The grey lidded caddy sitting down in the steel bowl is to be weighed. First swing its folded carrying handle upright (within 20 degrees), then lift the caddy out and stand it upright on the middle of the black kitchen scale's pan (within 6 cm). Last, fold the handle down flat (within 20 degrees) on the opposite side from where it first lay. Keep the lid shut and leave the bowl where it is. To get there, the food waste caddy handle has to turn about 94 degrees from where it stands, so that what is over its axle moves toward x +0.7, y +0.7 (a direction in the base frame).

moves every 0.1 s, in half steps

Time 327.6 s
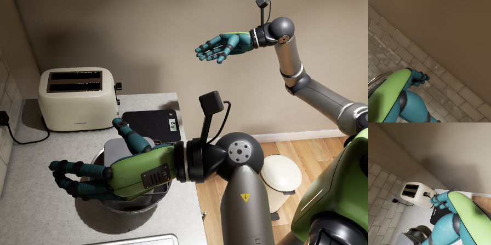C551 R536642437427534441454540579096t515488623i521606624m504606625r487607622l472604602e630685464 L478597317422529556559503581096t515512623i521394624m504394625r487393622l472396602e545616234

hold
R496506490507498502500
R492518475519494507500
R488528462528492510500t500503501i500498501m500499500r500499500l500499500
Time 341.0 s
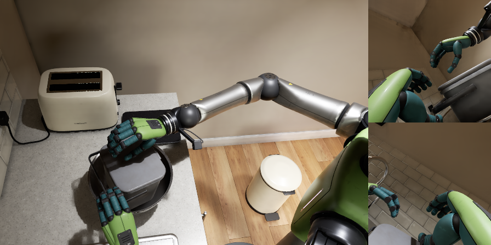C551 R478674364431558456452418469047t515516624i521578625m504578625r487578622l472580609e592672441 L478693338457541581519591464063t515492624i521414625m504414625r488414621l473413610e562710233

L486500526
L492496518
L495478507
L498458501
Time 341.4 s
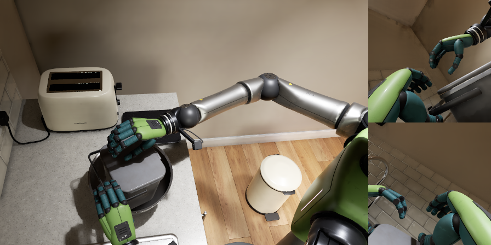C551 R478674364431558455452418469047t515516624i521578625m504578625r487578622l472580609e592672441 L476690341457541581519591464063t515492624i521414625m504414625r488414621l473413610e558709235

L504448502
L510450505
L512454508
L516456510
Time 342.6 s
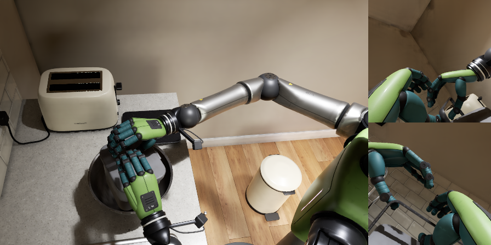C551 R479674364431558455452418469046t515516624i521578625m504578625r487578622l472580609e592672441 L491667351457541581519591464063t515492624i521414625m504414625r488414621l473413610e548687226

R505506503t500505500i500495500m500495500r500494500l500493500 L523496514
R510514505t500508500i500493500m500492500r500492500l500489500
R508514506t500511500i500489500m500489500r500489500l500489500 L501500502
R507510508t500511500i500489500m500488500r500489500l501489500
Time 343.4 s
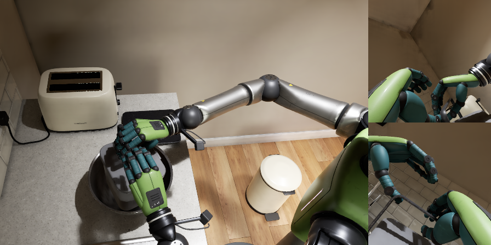C551 R481677365431558455452418469015t515531624i521562625m504561626r487562621l472563610e594674442 L493666352457541581519591464063t515492624i521414625m504414625r488414621l473413610e547686227

Rt500501500i500498500m500497500r500499500l500497500
Rt500504500i500496500m500495500r500496500l500496500
Rm500495500r500497500
Rt500504500i500496500r500497500
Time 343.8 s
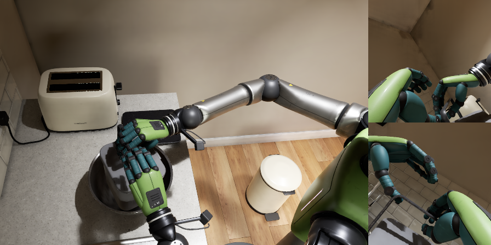C551 R481677365431558455452418469008t515535624i521558625m504557625r487557621l472559610e594674442 L493666352457541581519591464063t515492624i521414625m504414625r488414621l473413610e547686227

Rt500501500i500499500m500499500
R500502500t500507498i500497499m500498499
Rt500501500i501500500m499500500
R500500500t500505498i500497499m500499499
Rt501508497i500495498m500498499
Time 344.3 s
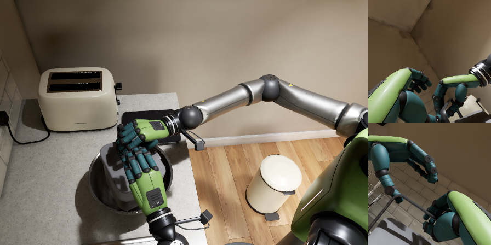C551 R481677365431558455452418469001t515539623i521556625m504555625r487556621l472558610e594674442 L493666352457541581519591464063t515492624i521414625m504414625r488414621l473413610e547686227

Rt500499500i500501500m500500501
Rt500502500i499500500m500499500
Rt501506498i500497499m500499499
Rt501510497i500495499m500498499 L502500496
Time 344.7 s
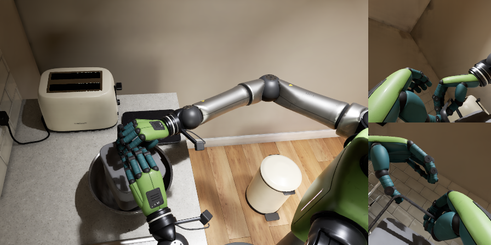C551 R481677365432558455452418469000t516544622i521554624m504553624r487556621l472558610e594674442 L493666352457541581519591464063t515492624i521414625m504414625r488414621l473413610e547686227

R500494500m500498499 L512500474
R499486498 L525500449
R499476498t500493502i500501500m500503501 L533500434
R497464500t500493503i500501501 L536500431
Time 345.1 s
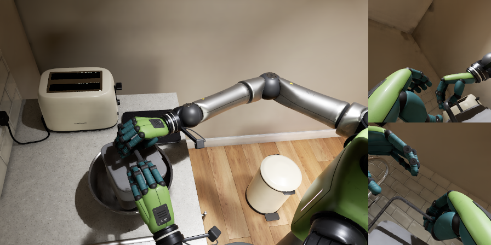C551 R480674365431558455452418469000t515541623i521555625m504554624r487556621l472558610e594672442 L499666341457541581519591464063t515492624i521414625m504414625r488414621l473413610e558687220

R496444498t500493503 L537500430
R496430495t499496501 L536500431
R496422498 L531500441
R496418501t500501499 L524500458500500500500
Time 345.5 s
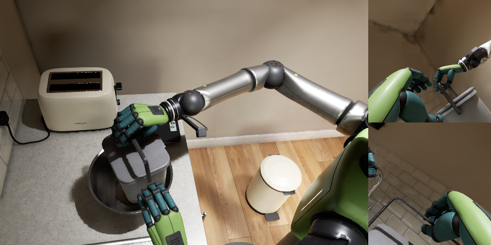C551 R479661365431557455452418469007t515534625i521555626m504555625r487556621l472558610e592659443 L506666328457541581519591464063t515492624i521414625m504414625r488414621l473413610e577688214

R496428501t500503499 L513500478
R496440501t500504499
R498458504t500504499
R500472506t500505499
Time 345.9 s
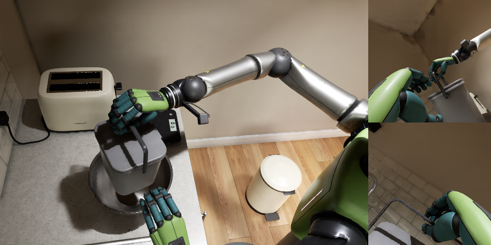C551 R478647365431557455452418469005t515536625i521555626m504555625r487556621l472558610e592646442 L507666325457541581519591464063t515492624i521414625m504414625r488414621l473413610e582688213

R500488506
Rt500504500
Rt500504500
R502498499
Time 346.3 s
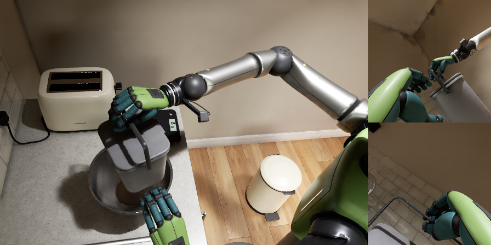C551 R478646366431557455452418469002t515538625i521555626m504555625r487556621l472558610e592644442 L507666325457541581519591464063t515492624i521414625m504414625r488414621l473413610e581688213

hold
hold
hold
R500500500t500501499
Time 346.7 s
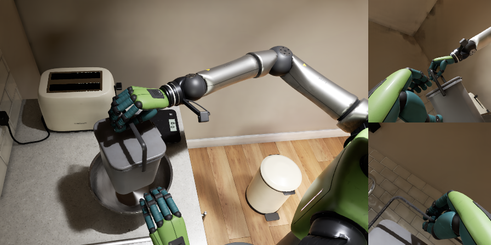C551 R478646366431557455452418469001t515539625i521555626m504555625r487556621l472558610e592644442 L507666325457541581519591464063t515492624i521414625m504414625r488414621l473413610e581688213

hold
hold
hold
hold
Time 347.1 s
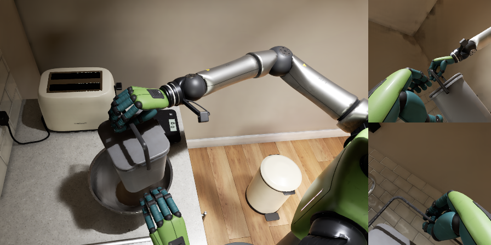C551 R478646366431557455452418469002t515539624i521555626m504555625r487556621l472558610e592644442 L507666325457541581519591464063t515492624i521414625m504414625r488414621l473413610e581688213

hold
hold
hold
Rt500501500
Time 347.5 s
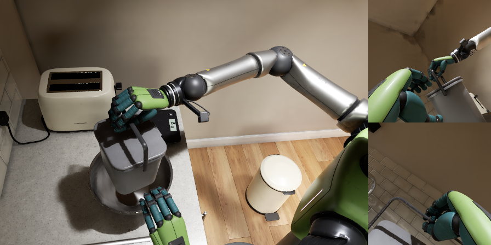C551 R478646366431557455452418469002t515539624i521555626m504555625r487556621l472558610e592644442 L507666325457541581519591464063t515492624i521414625m504414625r488414621l473413610e581688213

hold
hold
hold
hold
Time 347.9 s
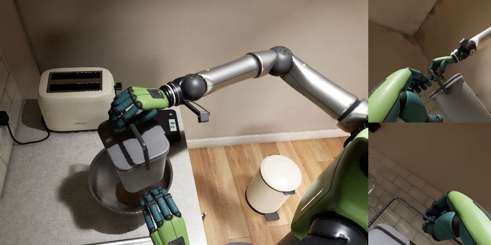C551 R478646366431557455452418469003t515538625i521555626m504555625r487556621l472558610e592644442 L507666325457541581519591464063t515492624i521414625m504414625r488414621l473413610e581688213

Rt501502499
hold
hold
hold
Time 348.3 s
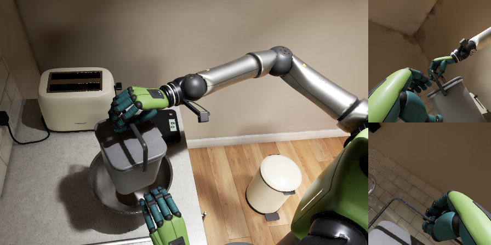C551 R478646366431557455452418469002t516538624i521555626m504555625r487556621l472558610e592644442 L507666325457541581519591464063t515492624i521414625m504414625r488414621l473413610e581688213

hold
hold
Rt500502500
hold
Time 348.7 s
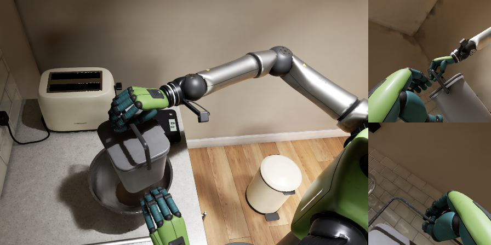C551 R478646366431557455452418469002t516538624i521555626m504555625r487556621l472558610e592644442 L507666325457541581519591464063t515492624i521414625m504414625r488414621l473413610e581688213

hold
hold
Rt499502499
hold
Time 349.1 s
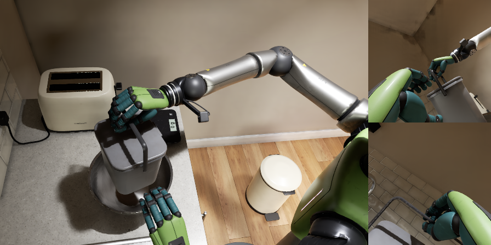C551 R478646366431557455452418469002t515538624i521555626m504555625r487556621l472558610e592644442 L507666325457541581519591464063t515492624i521414625m504414625r488414621l473413610e581688213

hold
Rt500501500
hold
hold
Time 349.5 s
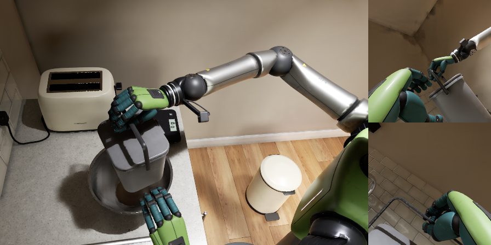C551 R478646366431557455452418469003t515538624i521555626m504555625r487556621l472558610e592644442 L507666325457541581519591464063t515492624i521414625m504414625r488414621l473413610e581688213

hold
hold
hold
hold
